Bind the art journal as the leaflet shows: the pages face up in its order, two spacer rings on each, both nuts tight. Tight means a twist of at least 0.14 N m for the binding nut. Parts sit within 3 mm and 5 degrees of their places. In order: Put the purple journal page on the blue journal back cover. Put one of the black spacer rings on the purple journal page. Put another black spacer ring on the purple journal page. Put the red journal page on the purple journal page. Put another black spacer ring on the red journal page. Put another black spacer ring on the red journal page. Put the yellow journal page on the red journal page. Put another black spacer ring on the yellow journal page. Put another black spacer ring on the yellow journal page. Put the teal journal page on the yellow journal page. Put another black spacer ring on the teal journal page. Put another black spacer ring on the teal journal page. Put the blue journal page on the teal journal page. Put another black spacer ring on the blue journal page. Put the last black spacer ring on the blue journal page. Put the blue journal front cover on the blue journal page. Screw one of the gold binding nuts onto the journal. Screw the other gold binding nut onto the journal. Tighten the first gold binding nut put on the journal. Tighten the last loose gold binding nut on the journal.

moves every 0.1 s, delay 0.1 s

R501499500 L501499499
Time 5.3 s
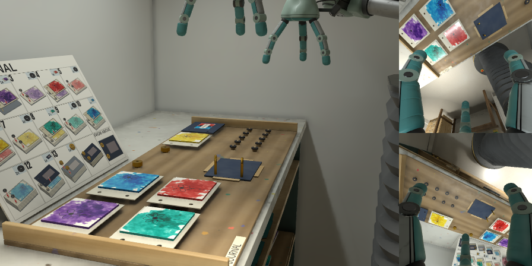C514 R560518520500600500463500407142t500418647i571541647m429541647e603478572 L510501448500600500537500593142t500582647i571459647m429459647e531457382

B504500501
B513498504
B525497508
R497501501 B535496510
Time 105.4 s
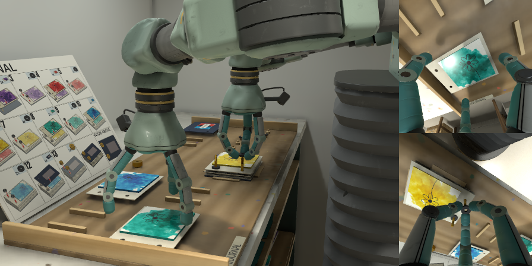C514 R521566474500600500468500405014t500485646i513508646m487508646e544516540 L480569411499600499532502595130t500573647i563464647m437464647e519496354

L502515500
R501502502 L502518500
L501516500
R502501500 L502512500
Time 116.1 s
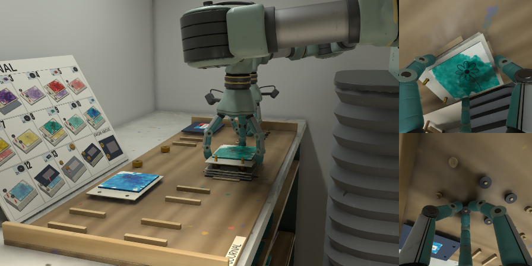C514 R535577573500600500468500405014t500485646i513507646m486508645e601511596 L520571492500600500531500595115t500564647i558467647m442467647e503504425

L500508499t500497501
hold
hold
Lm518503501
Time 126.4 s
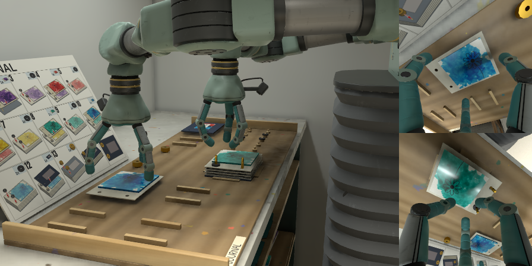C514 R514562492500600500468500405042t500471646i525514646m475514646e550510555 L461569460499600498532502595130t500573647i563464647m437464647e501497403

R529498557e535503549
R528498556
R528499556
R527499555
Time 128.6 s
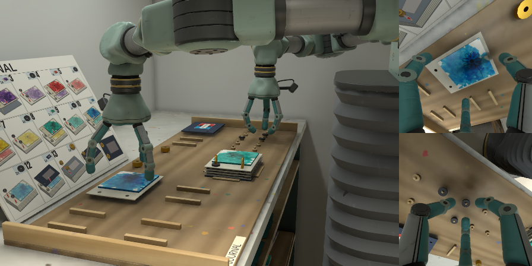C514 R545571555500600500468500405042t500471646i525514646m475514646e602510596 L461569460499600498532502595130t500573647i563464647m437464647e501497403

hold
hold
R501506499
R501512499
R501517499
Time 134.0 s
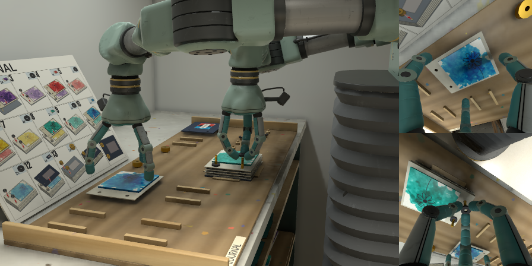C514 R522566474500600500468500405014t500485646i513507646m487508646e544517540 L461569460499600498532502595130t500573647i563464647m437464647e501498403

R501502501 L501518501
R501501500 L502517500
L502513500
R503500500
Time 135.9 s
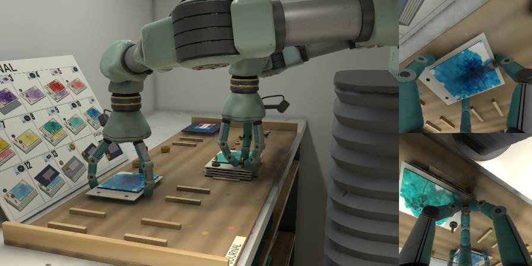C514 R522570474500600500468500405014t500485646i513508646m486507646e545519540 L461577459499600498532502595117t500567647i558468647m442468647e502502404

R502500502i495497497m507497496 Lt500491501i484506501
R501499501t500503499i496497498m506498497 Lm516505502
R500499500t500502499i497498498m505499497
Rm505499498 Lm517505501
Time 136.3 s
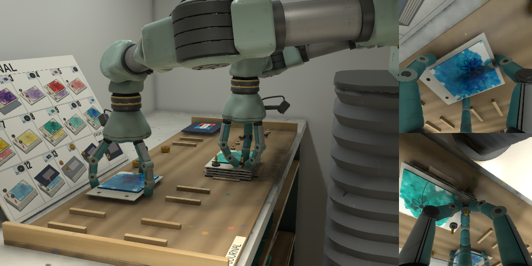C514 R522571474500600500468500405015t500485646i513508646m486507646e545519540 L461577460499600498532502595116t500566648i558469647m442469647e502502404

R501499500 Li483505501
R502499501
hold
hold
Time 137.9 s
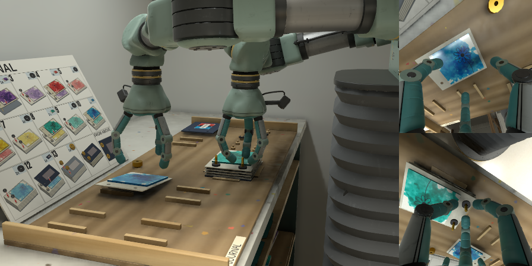C514 R522566474500600500468500405037t500473646i523514646m477513646e544516540 L474564466499600498532502595086t500556648i542475648m458475648e501495403

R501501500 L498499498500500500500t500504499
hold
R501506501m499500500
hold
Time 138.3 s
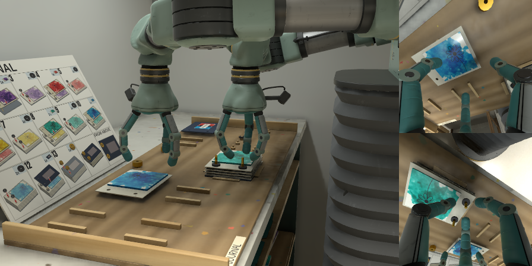C514 R522566474500600500468500405041t500471647i525514647m475515647e544516540 L474564467499600498532502595098t500558647i550472647m451472647e501495403

hold
R503491506 L497492499t500503500i503498500m496498500
R505485514 L492488496t500512500i510494500m489494500
R510484531 L483494491500502500500t500514500i513492500m487492500
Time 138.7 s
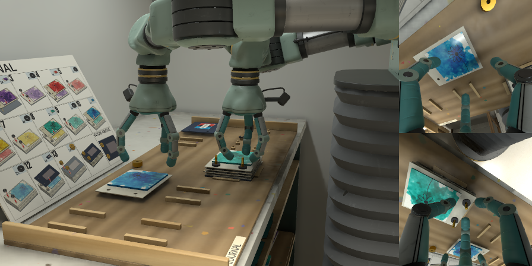C514 R522565475500600500468500405042t500471647i525514647m475515647e545515542 L473563466499600498532502595103t500560647i552470647m448471647e501494403

R515489547 L478505488500503500500t500511500
R518494559 L482514490500503500500t500506500
R519497563 L490516496
R520498564 L498511499
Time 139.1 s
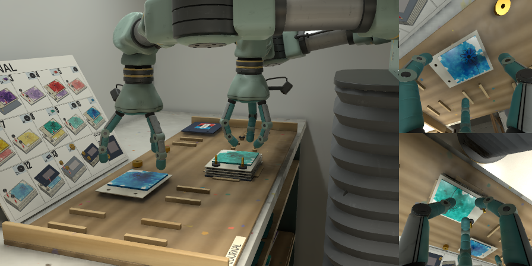C514 R527562492500600500468500405042t500471647i525514647m475515647e553513560 L466566463499600498535502594130t500574647i563463647m437464647e501496403

R521498564
R520498564 L501500500500501501500t500499500
R519498564
R519499564
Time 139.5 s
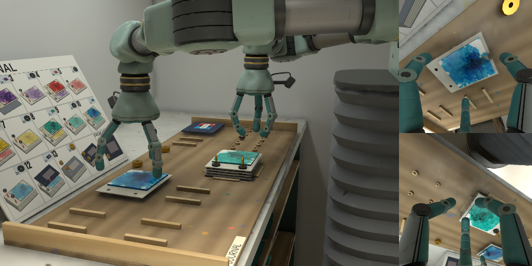C514 R534561515500600500468500405042t500471647i525514647m475515647e570511579 L466568463499600498536502593131t500574647i564463647m437463647e501497403

R519498564
R519499564
R519499564
R519500563
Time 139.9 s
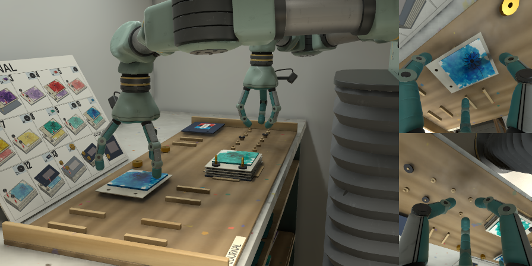C514 R540561539500600500468500405042t500471647i525514647m475515647e590507592 L465568463499600498536502593130t500573647i564463647m437463647e501497403

R519501562
R518507558
R516515551
R511521535
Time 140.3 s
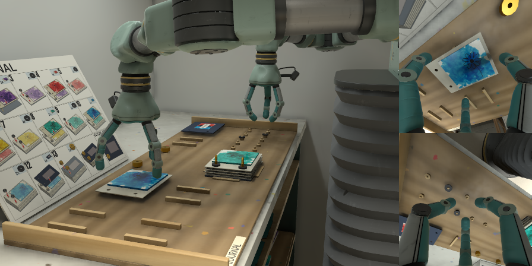C514 R547563561500600500468500405042t500471647i525514647m475515647e609505599 L466568463499600498536502593130t500573647i564463647m437463647e501497403

R506522518
R502514505
R501506500 L501499498
hold
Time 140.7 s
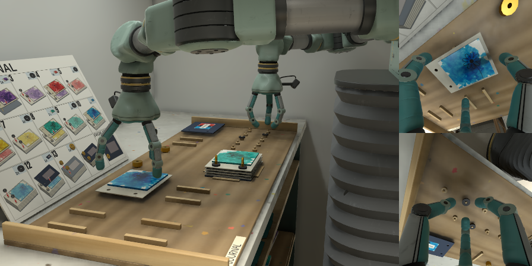C514 R549570568500600500468500405042t500471647i525514647m475515647e612507599 L466568463499600498536502593130t500573647i564463647m437463647e501497403

hold
hold
hold
hold
R500498498
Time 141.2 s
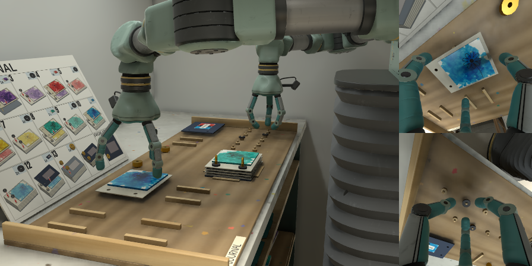C514 R549570568500600500468500405042t500471647i525514647m475515647e613507599 L466568463499600498536502593130t500573647i564463647m437463647e501497403

R499498497 L500499498
hold
hold
hold
L501504498
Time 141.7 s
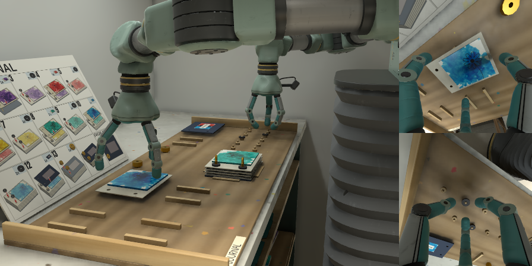C514 R549570568500600500468500405042t500471647i525514647m475515647e612507599 L465568463499600498536502593130t500573647i564463647m437463647e501497403

L502509498500500499500
L502516498
L502519499
L501518499
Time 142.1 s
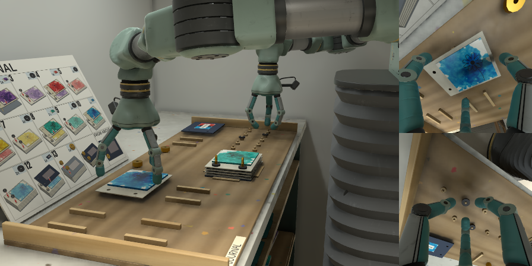C514 R549570568500600500468500405042t500471647i525514647m475515647e612507599 L466573462500600498536502593130t500573647i564463647m437463647e501500404

L501513499
L501507499
hold
hold
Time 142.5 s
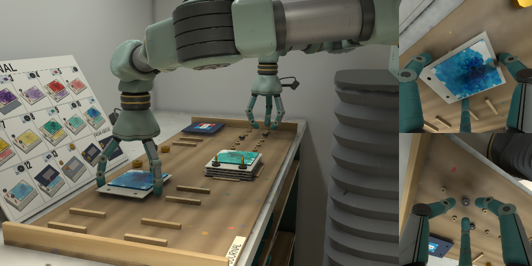C514 R549570568500600500468500405042t500471647i525514647m475515647e612507599 L466577462500600498536502593130t500573647i564463647m437463647e502503404

L501499499
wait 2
Lt500493500i495503500m505503500
Lt500488500i490506500m509505500
Lm509505500
Lt500497501i500499500m499500500
Lt500501501i494503501m506503501
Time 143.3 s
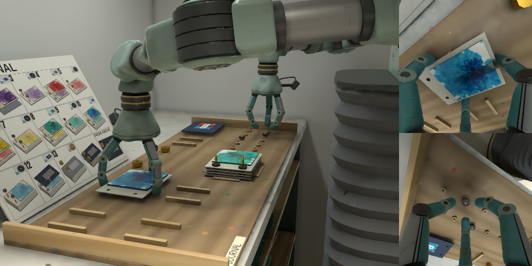C514 R549570568500600500468500405042t500471647i525514647m475515647e612507599 L466577462500600498536502593118t500565646i559467646m441466647e502503404

Lt500496501i487506502m513507502
Lt500493501i483509502m518509502
Li484507502m516507502
Lm516505501
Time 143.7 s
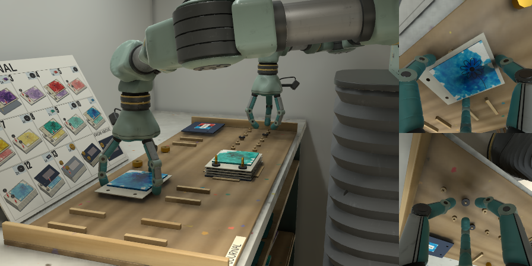C514 R549570568500600500468500405042t500471647i525514647m475515647e612507599 L466577462500600498536502593116t500565647i558468647m442468647e502503404

Li484505501
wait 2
L501492498
L502482499
L506467502i484504501m517504501
L513458506
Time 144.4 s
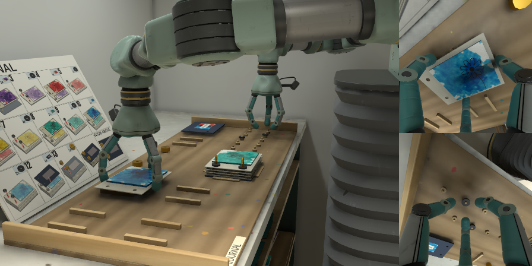C514 R549570568500600500468500405042t500471647i525514647m475515647e612507599 L466572463499600498536502593116t500565648i558468647m442468647e501499403

L528462514500499500500i483504501
L543474521
L553487527500498500500
L556494530e500505515
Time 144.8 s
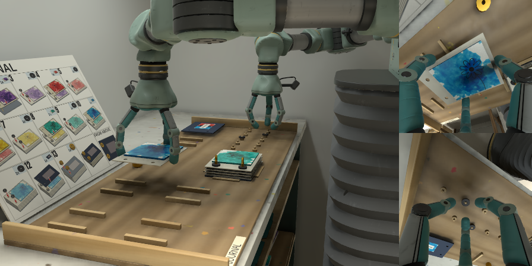C514 R549570568500600500468500405042t500471647i525514647m475515647e612507599 L479561470499600498535502594115t500564648i558467647m442467647e501493404

L557498531501498499500
L558500531m517505501
L558500530501499499500i482505501
L557500529501499499500m518505501
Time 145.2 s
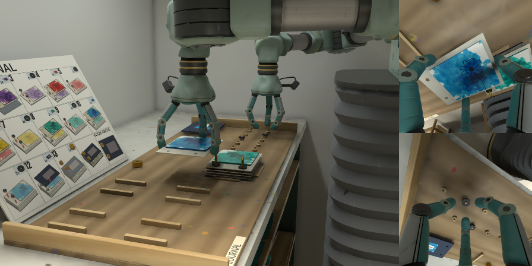C514 R549570568500600500468500405042t500471647i525514647m475515647e612507599 L500561481500600499533501594115t500564648i558467647m442467647e501496412

L554501528t500495500
L548504525501498499500
L536509518i482504501m517504501
L522511510
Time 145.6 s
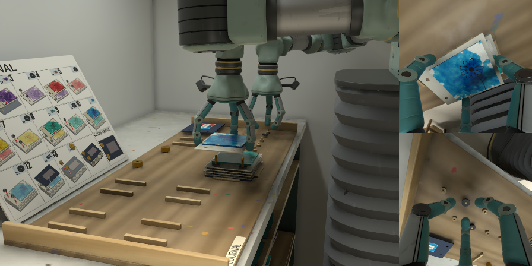C514 R549570568500600500468500405042t500471647i525514647m475515647e612507599 L517563491500600500531500595115t500564647i558467647m442467647e502499422

L510508504t500496501
L504503500
hold
Lm518504501
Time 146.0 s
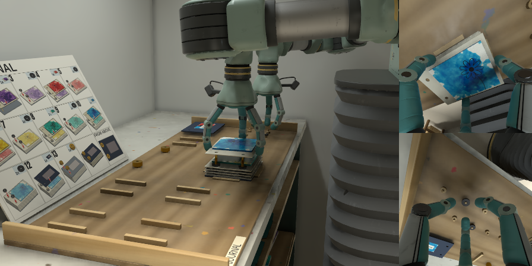C514 R549570568500600500468500405042t500471647i525514647m475515647e612507599 L520566492501600500531500595116t500564648i558467647m442467647e503501424

hold
R501500499 L500499499
R501506499 L500501500500501500500
R501512498 L501502500
R501516498 Lt500497500
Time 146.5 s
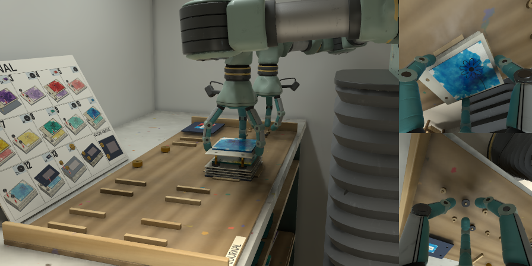C514 R549572568500600500468500405042t500471647i525514647m475515647e612508599 L520566492501600500532500595116t500564648i558467647m442467647e503501424

R501516499 L501500500500501501500m518503501
R501510499
R501504499
hold
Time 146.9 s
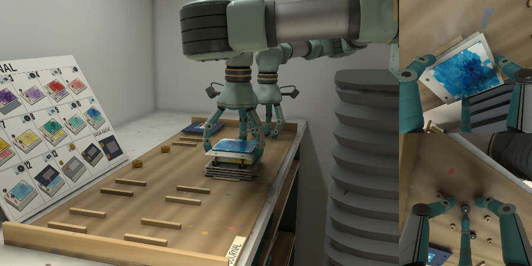C514 R549577568500600500468500405042t500471647i525514647m475515647e612510598 L520567492500600500533500595116t500565648i558467647m442467647e503501425

Li482504501
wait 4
Lt500498500i482503501
hold
hold
hold
R500499499t500502500i498499500m502499500 L501499498
Rt500511500i491495500m509495500 L501500498500499500500
Rt500512500i489494500m511494500
Rt500512500i489494500m511494500 L501501498
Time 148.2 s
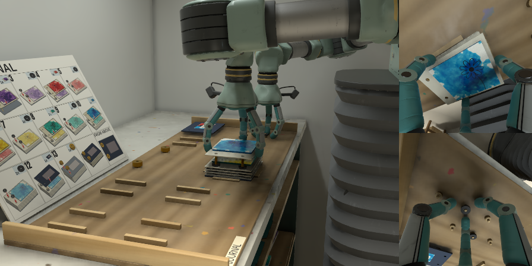C514 R549577568500600500468500405032t500477647i520512647m478513647e612510598 L520567492500600500532500595116t500565647i558467647m442467647e503501424

R501500499t500503498i496498498m504497498
Rt500507497i492496496m508495496
Ri493496496m507496496 Lm519503501
Ri494496498m506497498
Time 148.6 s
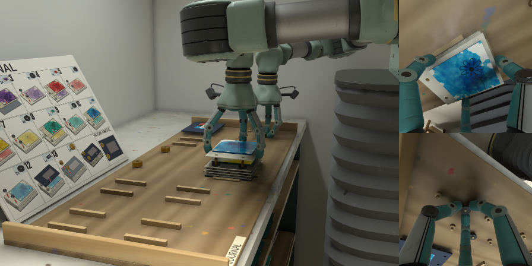C514 R549578568500600500468500405015t500485645i513508645m486508645e612511598 L520567492500600499532501595116t500565647i558467647m442467647e503502424

Lm518503501
hold
hold
L501502500
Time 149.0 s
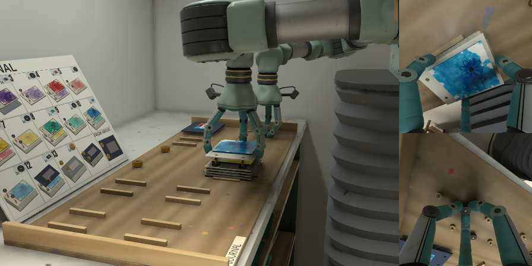C514 R549577568500600500468500405014t500486646i513507646m486508646e612511598 L520567492500600499532501595116t500565647i558467647m442467647e503502424

L501507500
L501509500
L500507499
L500503499501500500500
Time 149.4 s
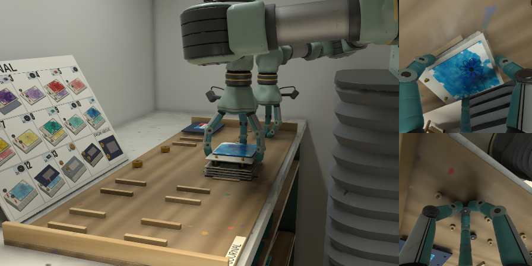C514 R549577568500600500468500405014t500486646i513507646m486508646e612511598 L520570492500600499532501595116t500565647i558467647m442467647e503504425

hold
hold
L501500498
hold
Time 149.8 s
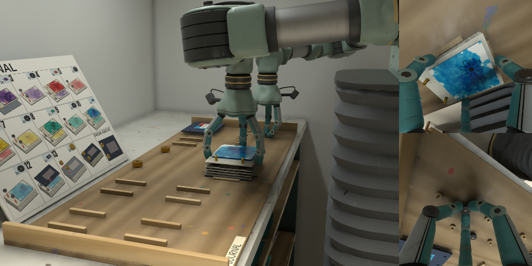C514 R549577568500600500468500405014t500486646i513507646m486508646e612511598 L520571492500600500532500595116t500565647i558467647m442467647e503504424

hold
L500499499
hold
Ri494498497m506496497
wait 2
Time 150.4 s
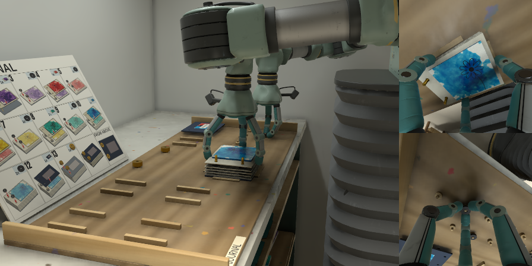C514 R549577568500600500468500405014t500486646i513507646m486508646e612511598 L520571492500600500532500595116t500565647i558467647m442467647e503504424

L501500499
L501502499
hold
hold
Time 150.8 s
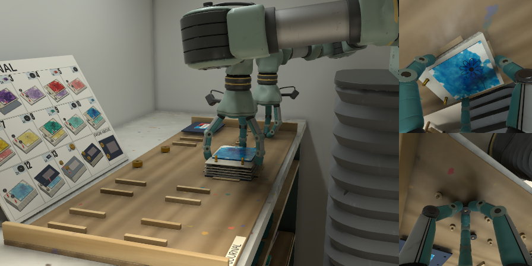C514 R549577568500600500468500405014t500486646i513507646m486508646e612511598 L520572492500600500532500595116t500565647i558467647m442467647e503505424

hold
Lt500499500i487504501m513504501
Li495501501m505501501
Lt500501500i501500500m499500500
Lt500502500i502499500m498499500
Lt500504500i502498500m498498500
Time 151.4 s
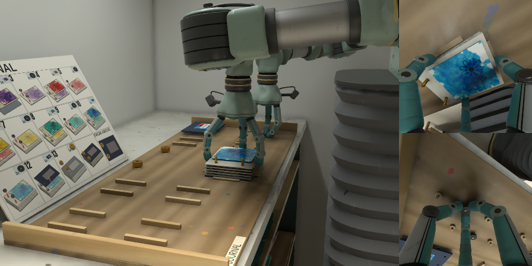C514 R549577568500600500468500405014t500486646i513507646m486508646e612511598 L520572492500600500532500595119t500566647i560466647m441466647e503505424

Lt500505500i503497500m497497500
Lt500506500i504497500m496497500
Li502499500m498499500
hold
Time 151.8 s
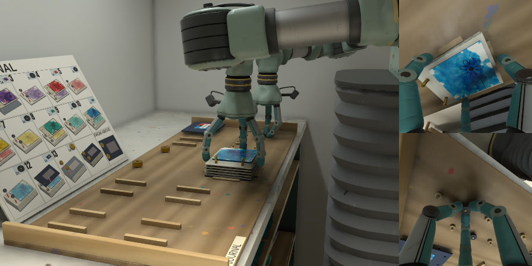C514 R549577568500600500468500405014t500486646i513507646m486508646e612511598 L520572492500600500532500595130t500572647i564463647m437463647e503505424

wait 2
Lm499500500
hold
L501498499
L501497499
L501490499
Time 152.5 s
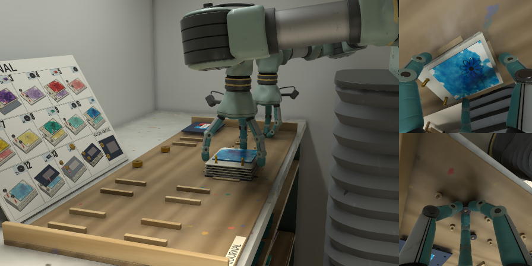C514 R549577568500600500468500405014t500486646i513507646m486508646e612511598 L520572492500600500532500595131t500573647i563464647m436463647e503505424

L501482499
L500476499
L500476499
L501483499
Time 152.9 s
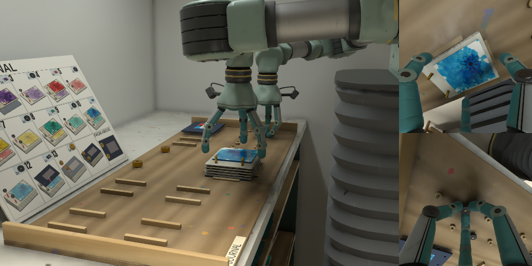C514 R549577568500600500468500405014t500486646i513507646m486508646e612511598 L520565492500600500532500595131t500573647i563464647m436463647e503500424

Ri494496497
hold
hold
R501491499 L492497499t500496500i497502500m503501500
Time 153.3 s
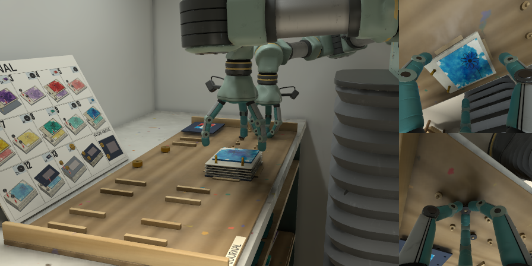C514 R549577568500600500468500405014t500486646i513507646m486508646e612511598 L520563492500600500532500595131t500573647i563464647m436463647e503499424

R501481498 L482495500t500488500i490505500m510505500e500500499
R498466493 L465494500500499500500i490505500
R494458486 L453496500500496500500t500492499i490505499m509505499
R486463469 L443498501500489500500t500496500i490506500m509506500
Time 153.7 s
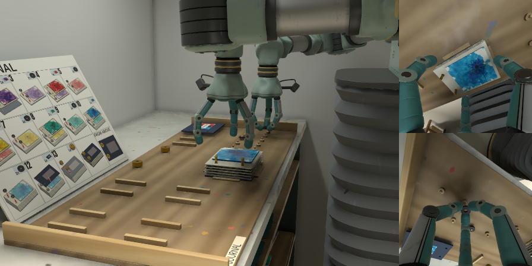C514 R548568566500600500468500405014t500486646i513507646m486508646e610506599 L509562493500600500530500595108t500561647i553469647m446468647e503498423

R479475454 L439499501500481500500t500497500i490506500m510506500
R475488443 L438499501500474501500t500495500i489507500m510506500
R473495441 L438498501500470501500t500493500i490506500m510506500
R473498440 L438498501501469501500t500492500i490506500m510506500
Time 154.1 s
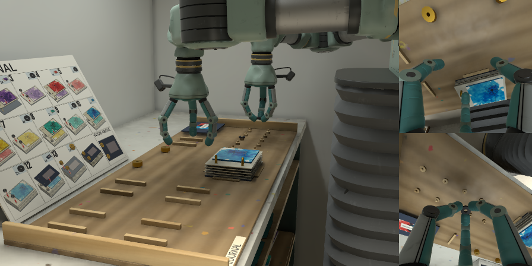C514 R539562548500600500468500405014t500486646i513507646m486508646e593507593 L487562494501600499502501600086t500556647i541476647m457475647e503497426

R474498440 L440499501501469501500t500492500i490506500m510506500
R475498444 L447506500500472501500t500492500i490506500m511506500
R477498448 L455513500500474501500t500489500i496503500m509505500
R478498449 L468519500500479501500t500488500i496503500m505503500
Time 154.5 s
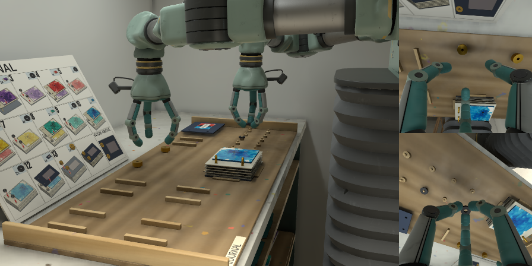C514 R530562528500600500468500405014t500486646i513507646m486508646e574510582 L466564494501600500467501594061t500545647i530483647m469482647e506498437

R477498445 L481521500500485502500t500488500i497501500m503502500
R476499441 L493517499500492502500t500498499i495502499m504502499
R474499439500500501500 Lt500495498i491505497m509505497
R474499439 Lt500497499i498501499m502501499
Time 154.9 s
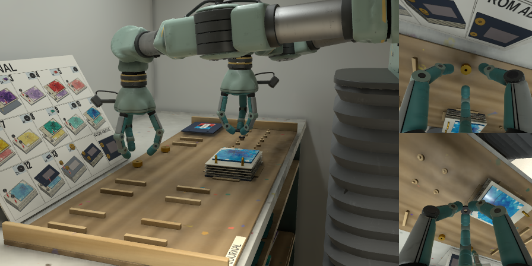C514 R521562508500600500468500405014t500486646i513507646m486508646e558511566 L461571495500600500454500589047t500536646i525485646m475485646e509502443

R474499439 Lt500492499i496503499m504502499
R475500441 Lt500499501i504498502m495497502
R476502444 Lt500500501
R481506455
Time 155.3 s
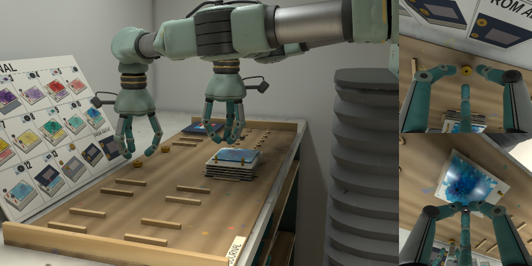C514 R511562487500600501468500405014t500486646i513507646m486508646e546511547 L461571495500600500454500589045t500532646i526485646m474485646e509502443

R488510470
R495510485 Li501499500
R498506494
hold
